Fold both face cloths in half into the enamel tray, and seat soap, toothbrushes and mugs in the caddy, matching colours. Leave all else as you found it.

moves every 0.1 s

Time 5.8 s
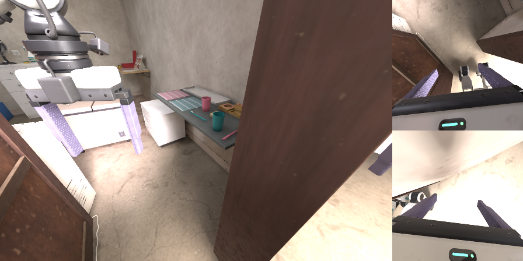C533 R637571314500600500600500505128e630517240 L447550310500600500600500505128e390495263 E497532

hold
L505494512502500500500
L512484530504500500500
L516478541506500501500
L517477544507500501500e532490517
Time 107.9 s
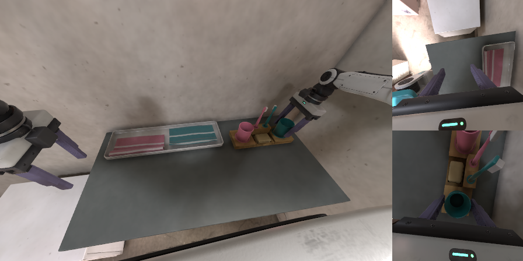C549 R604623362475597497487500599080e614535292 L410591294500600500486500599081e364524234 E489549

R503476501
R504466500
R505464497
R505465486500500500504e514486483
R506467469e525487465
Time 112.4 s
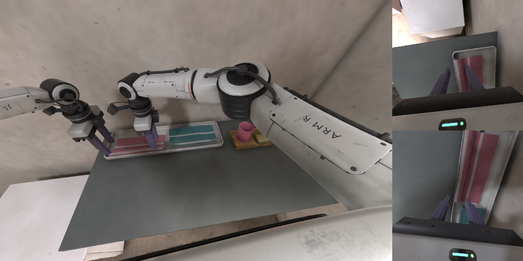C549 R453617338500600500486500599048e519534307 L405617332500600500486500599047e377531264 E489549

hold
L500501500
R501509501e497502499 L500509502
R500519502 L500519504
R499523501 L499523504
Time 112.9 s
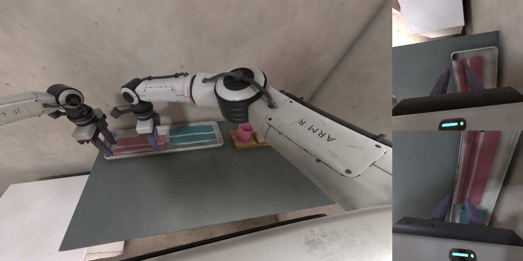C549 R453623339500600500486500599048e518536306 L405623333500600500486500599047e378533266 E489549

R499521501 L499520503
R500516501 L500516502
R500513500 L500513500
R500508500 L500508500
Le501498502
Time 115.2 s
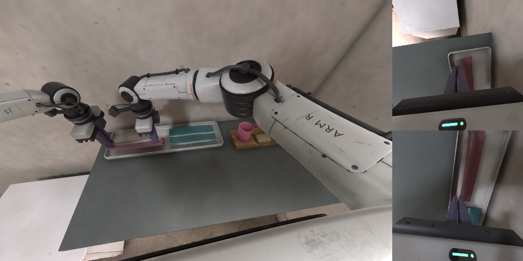C549 R452618341499600507486493599005e521532308 L405619335499600507486493599005e376530263 E489549

R498461511509500501500 L498461510509500501500
R498467515510500501500e504474498 L498467512509500501500
R498476519511500502500 L497475518511500502500
R497485523512500502500 L496485523513500502500
R496494528514500502500 L496494527514500502500
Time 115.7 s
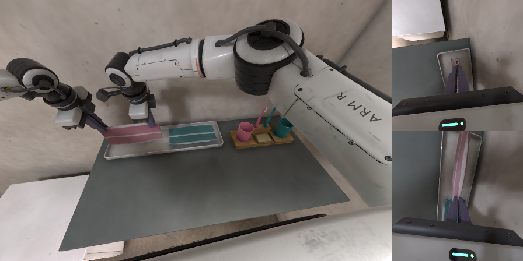C549 R451600351496596528487472595005e523520307 L403600344496596528487471595005e373526258 E489549

R495499530516500502500 L495499530515500502500e499500498
R495501531516500502500 L495502531516500502500e499503499
R495502530515500502500 L496502530516500502500
R497502518509500502500 L498502518510500501500
hold
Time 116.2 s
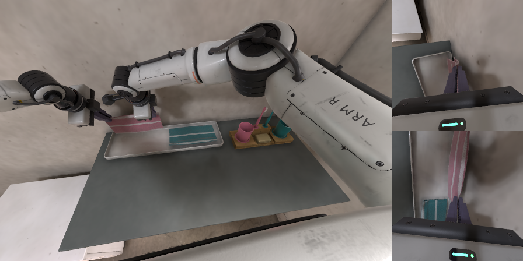C549 R449600365493586551488449585005e522521306 L402600359493586551488448585005e373528258 E489549

R501499501501500500500 L500500500
hold
hold
hold
hold
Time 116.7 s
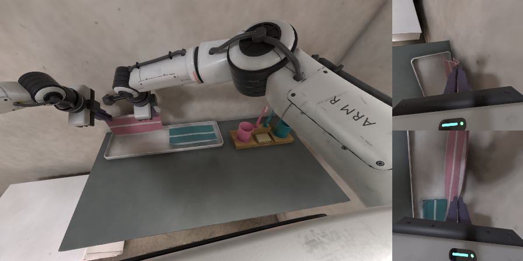C549 R449600366493585552488448585005e522521306 L401601359494585552488448585005e373528258 E489549

hold
hold
hold
R500512499 L500511500501500501500
R500523498e501517503 L500523498
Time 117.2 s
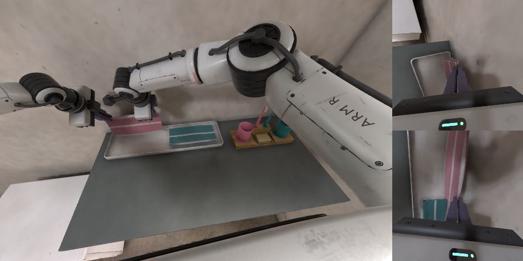C549 R449602366493585551488448585005e521522307 L401602359493585552489448584005e373529258 E489549

R501527493501500500500e503520505 L501527493
R502525488 L502524489
R502523484502500500500 L502523484501499500500
R502523483e505515503 L502523482502500500500
R503524482e506515503 L502524482
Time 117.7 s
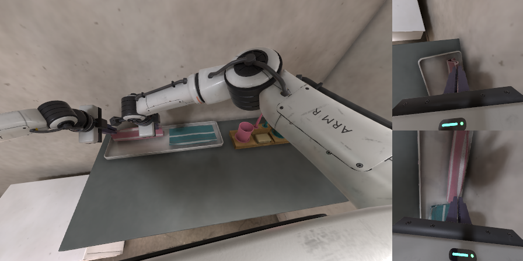C549 R450616359493584553488446584005e523531309 L402616352492584553488446583005e371534255 E489549

R503523483501500500500e502511501 L503523483501500500500
R503522483501500500500e502515502 L503523482
R502522482e503518501 L502522482e498508495
R502520483 L502519483
R503516483499500500500 L502516484499500499500
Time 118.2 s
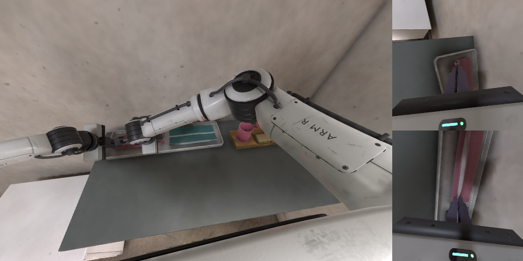C549 R451629349493584554488446583005e524539309 L404629342492584554489445583005e369539251 E489549

R503512483 L502513484
R503507487498500500500 L502507486499500500500
R501503493 L501503492
L500501498499500500500
R500500499 L500500500
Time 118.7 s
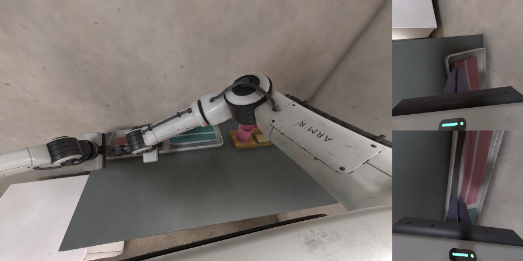C549 R452632343492585552488448585005e524541309 L405633336493585552488447584005e368541249 E489549

hold
hold
R500500501500500499513 L500500500500500500512
hold
hold
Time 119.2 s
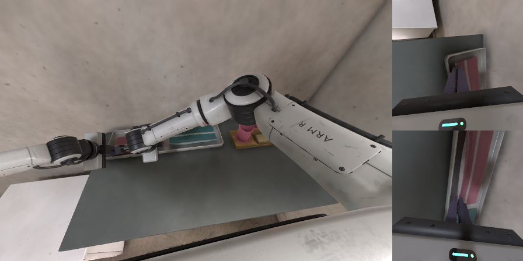C549 R452632343493586551488448585006e524541309 L405632336493585552488448584005e368540249 E489549

hold
R500500500501500501497
hold
R500500500500500500500
R500500500500500500496
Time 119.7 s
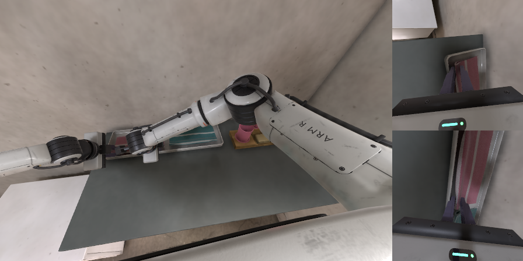C549 R452632343492585552488447584014e524541309 L405632336493585552488448584017e368540249 E489549

R500500500500500500503
R500500500
R500500500500500500513 L500500500500500500510
R500499501 L500499502
R500499502499500500510 L499498504500500500519
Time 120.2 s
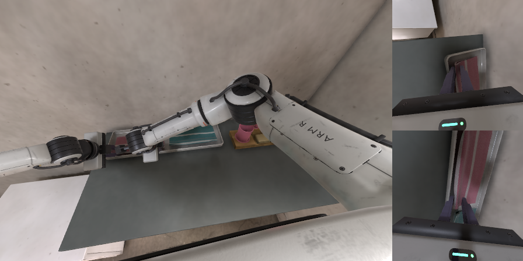C549 R452632344492585552488447584026e524541309 L405632336493585552488448584017e368540249 E489549

R499498503 L499497504
R499499502 L500499502500500500503
R500491498 L500491498
R502481492500500500505 L501482492500500500503
R504476489 L501476488
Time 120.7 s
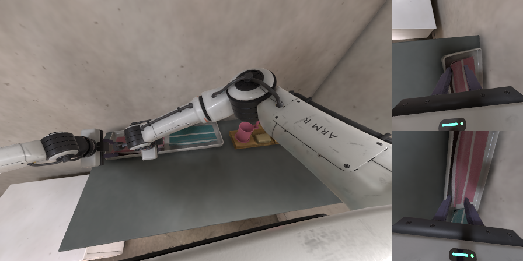C549 R452627343492585551488448585041e526538310 L405627336493585552488448584041e367539247 E489549

R506475488500500500507e505479502 L501475487500500500507
R517475489 L499474487
R529473490500500499508 L496473485500500500508
R537471491 L495471484e495489478
R539470490500500500508 L494471484500500500508
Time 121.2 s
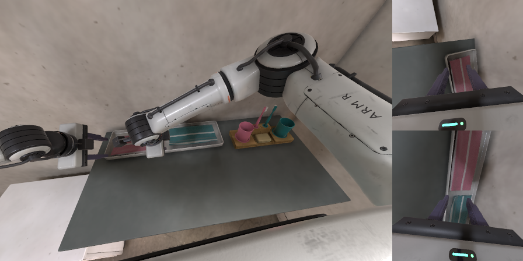C549 R464612337492585552488448584056e537524313 L403612328493585552488447584056e363534236 E489549

R540470490 L493471483
R540471490500501499508 L493471483499500500508
R540471491 L494470484
R540471491499500499508e540476494 L494471484500500500508
R540470491 L493471484
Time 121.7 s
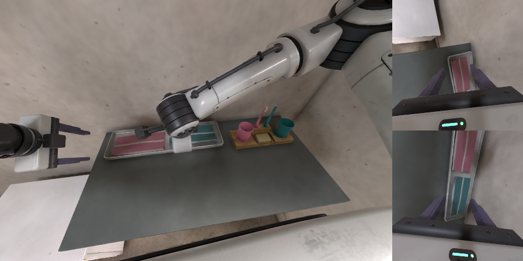C549 R486595331492585552488447584080e560511313 L400595319493585552488447584080e361532222 E489549

R539471490 L493471484
R526482493 L496481490
R510494498 L499494497
R501500501
hold
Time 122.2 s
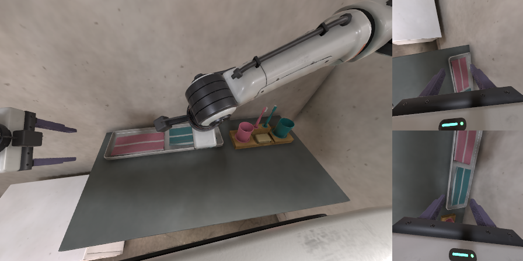C549 R497587328492585552488448584080e572506309 L398587314493585552488447584080e361533216 E489549

hold
hold
hold
hold
hold
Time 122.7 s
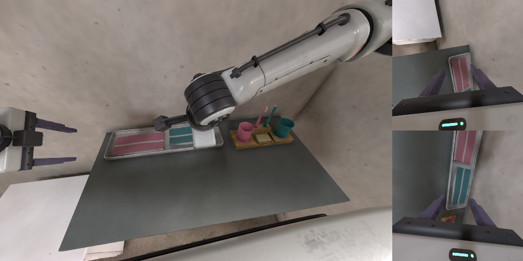C549 R497587328493585552488448584080e572506309 L398587314493585552488447584080e361533216 E489549

hold
hold
hold
hold
hold
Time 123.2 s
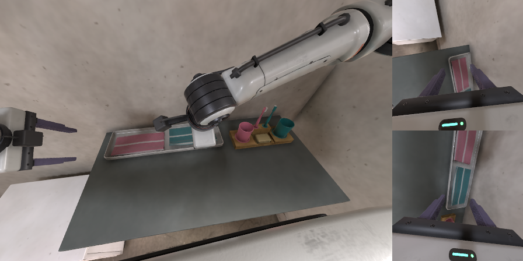C549 R497587328493585552488448584080e572506309 L398587314493585552488447584080e361533216 E489549

done
